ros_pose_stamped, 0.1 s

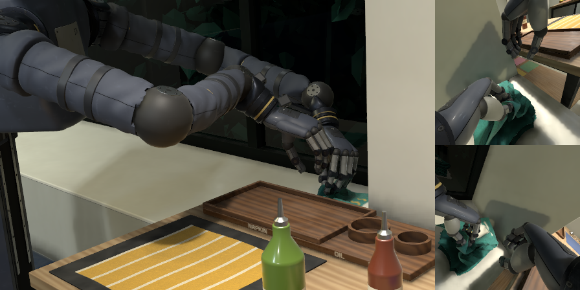R 583 5 210, 18 6 -98, 98 -14 17, 24, tips 15 27 124, 21 67 125, 4 66 125, -13 67 122, -28 69 109. L 608 103 127, -18 -30 -94, -61 78 -13, 0, tips 17 -46 123, 21 -59 127, 4 -54 125, -12 -50 122, -28 -51 110. Base. Camera 646 -1367 652, -17 95 -27, 98 16 -7
right_pose: {position: {x: 0.5827, y: 0.0046, z: 0.2105}, orientation: {x: 0.750, y: 0.655, z: 0.089, w: 0.035}}
right_gripper: {position: 0.0241}
right_thumb: {thumb_x: 0.0149, thumb_y: 0.0272, thumb_z: 0.1244}
right_index: {index_x: 0.0211, index_y: 0.0666, index_z: 0.1250}
right_middle: {middle_x: 0.0041, middle_y: 0.0660, middle_z: 0.1254}
right_ring: {ring_x: -0.0127, ring_y: 0.0670, ring_z: 0.1217}
right_little: {little_x: -0.0275, little_y: 0.0690, little_z: 0.1090}
left_pose: {position: {x: 0.6085, y: 0.1032, z: 0.1272}, orientation: {x: 0.311, y: -0.934, z: 0.114, w: 0.137}}
left_gripper: {position: 0.0000}
left_thumb: {thumb_x: 0.0165, thumb_y: -0.0459, thumb_z: 0.1226}
left_index: {index_x: 0.0208, index_y: -0.0588, index_z: 0.1267}
left_middle: {middle_x: 0.0040, middle_y: -0.0542, middle_z: 0.1248}
left_ring: {ring_x: -0.0124, ring_y: -0.0495, ring_z: 0.1218}
left_little: {little_x: -0.0276, little_y: -0.0511, little_z: 0.1096}
base: {forward: 0.0000, left: 0.0000, turn_left: 0.000}

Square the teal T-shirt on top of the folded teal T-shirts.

right_pose: {position: {x: 0.5826, y: 0.0031, z: 0.2126}, orientation: {x: 0.747, y: 0.658, z: 0.089, w: 0.035}}
right_thumb: {thumb_x: 0.0149, thumb_y: 0.0269, thumb_z: 0.1242}
right_index: {index_x: 0.0210, index_y: 0.0671, index_z: 0.1249}
right_middle: {middle_x: 0.0040, middle_y: 0.0658, middle_z: 0.1249}
right_ring: {ring_x: -0.0127, ring_y: 0.0671, ring_z: 0.1216}
right_little: {little_x: -0.0274, little_y: 0.0684, little_z: 0.1089}
left_pose: {position: {x: 0.5987, y: 0.0959, z: 0.1226}, orientation: {x: 0.332, y: -0.931, z: 0.107, w: 0.105}}
left_thumb: {thumb_x: 0.0171, thumb_y: -0.0555, thumb_z: 0.1188}
left_index: {index_x: 0.0208, index_y: -0.0469, index_z: 0.1222}
left_middle: {middle_x: 0.0044, middle_y: -0.0502, middle_z: 0.1228}
left_ring: {ring_x: -0.0124, ring_y: -0.0503, ring_z: 0.1218}
left_little: {little_x: -0.0275, little_y: -0.0511, little_z: 0.1096}
